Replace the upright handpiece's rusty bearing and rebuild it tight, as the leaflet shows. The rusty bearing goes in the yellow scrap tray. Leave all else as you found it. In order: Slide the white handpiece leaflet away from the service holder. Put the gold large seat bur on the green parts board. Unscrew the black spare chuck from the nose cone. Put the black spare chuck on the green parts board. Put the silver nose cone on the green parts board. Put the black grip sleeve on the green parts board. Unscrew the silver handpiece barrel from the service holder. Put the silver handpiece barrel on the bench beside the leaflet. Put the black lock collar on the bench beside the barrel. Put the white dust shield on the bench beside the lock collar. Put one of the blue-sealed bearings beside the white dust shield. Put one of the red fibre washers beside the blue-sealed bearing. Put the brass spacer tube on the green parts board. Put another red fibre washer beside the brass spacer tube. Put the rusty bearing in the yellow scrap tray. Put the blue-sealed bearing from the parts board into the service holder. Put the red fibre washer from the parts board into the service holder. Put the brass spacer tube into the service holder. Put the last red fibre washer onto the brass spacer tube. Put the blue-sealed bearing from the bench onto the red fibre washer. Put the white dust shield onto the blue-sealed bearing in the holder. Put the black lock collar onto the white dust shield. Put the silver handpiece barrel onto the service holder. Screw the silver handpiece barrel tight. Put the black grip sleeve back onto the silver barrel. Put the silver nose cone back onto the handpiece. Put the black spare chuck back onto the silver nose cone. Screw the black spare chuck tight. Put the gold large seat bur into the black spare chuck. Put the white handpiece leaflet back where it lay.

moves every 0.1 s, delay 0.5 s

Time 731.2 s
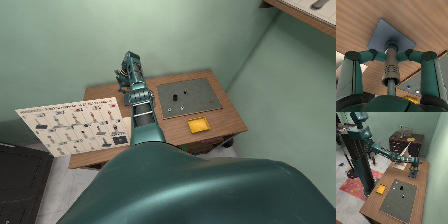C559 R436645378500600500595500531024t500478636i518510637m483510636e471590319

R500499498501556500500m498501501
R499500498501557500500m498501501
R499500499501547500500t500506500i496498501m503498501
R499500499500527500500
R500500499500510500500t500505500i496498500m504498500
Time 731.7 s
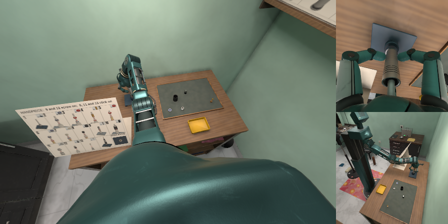C559 R436645378500600499598500482030t500475636i520512636m481511635e472604312

Rt500498500m504497500
Rt500499499m501500499
Rt500505497i493496496m506497496
Rt500510495i488493492m511494492
Rt500510495i488493492
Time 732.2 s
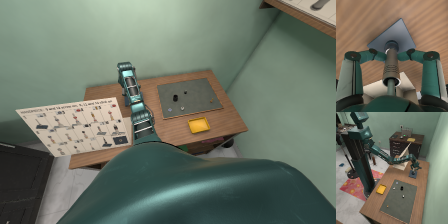C559 R436645378500600500560500420026t500479637i518511637m482510637e469611306

R501499499500497500500
R501499498500479500500m511493493
R501499498500458500500i489493492
R501500498500445500500t500509494i488492491m512493491
R501500498500441501500t500511493i486491490m513492490
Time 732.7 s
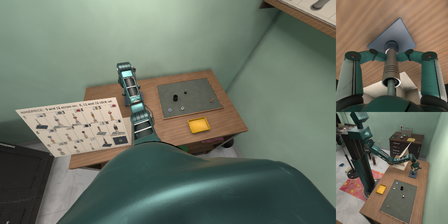C559 R436645378500600500560500420023t500479636i516510636m484509636e469611305

R501499498500446501500t500512493i485491489m515491489
R501499498500452501500m515491489
R501499498500460500500t500508495i489493493m510494493
R501499498499477500500t500502499i497498499m503498499
Rt500499500i501500500m499500500
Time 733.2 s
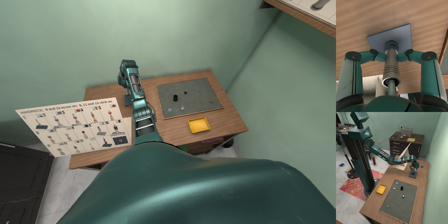C559 R436645378501600500594499466022t500479636i517510636m484509636e472604312

R501500498500500501500t500498500m499501500
R501500498500506501500t500498499i501501499m498501499
R501500498500523500500t500498500i502501500m498501500
R500500498500539500500t500497500i503501500m498501500
R500500497500550500500t500498500m498501500
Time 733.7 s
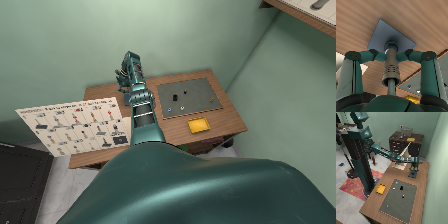C559 R436645378500600500595500530023t500479636i517510637m483510636e471589319

R500499498500554500500t500499500i502501500m498501500
R500499498500556500500
R499500499501555500500t500503501i499499500m501500501
R499500499501539500500t500506501i496498500m504498501
R499500499501519500500
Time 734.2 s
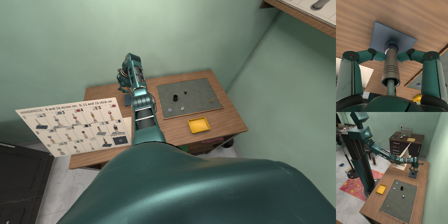C559 R436645378500600500600500493030t500475636i520512636m481511636e472603313

Rt500500499i496498500m505497500
R501500498500500499500t500499499i496497500m501500499
R501500498500482499500t500504497i495497497m505497496
R501500499500459500500t500510495i490494492m511494492
R501500499499445500500t500513492i486492488m515491489
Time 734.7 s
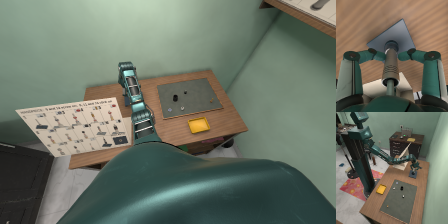C559 R436645378499600500562501421027t500478637i519511636m481511637e469611306

R501499499500442500500t500513492i485491488m515491489
R500499499500446501500
R500499499500452501500
R500499498500460501500t500509495i489493492m511493493
R500499498500476500500t500503499i497498498m503498498
